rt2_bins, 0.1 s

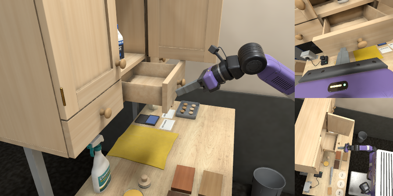R 790 -303 1375, 83 -4 -55, -6 -100 -1, 0. Camera 634 450 1722, 32 -84 -44, -94 -34 -2

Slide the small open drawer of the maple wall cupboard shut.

0 134 128 128 128 128 128 254
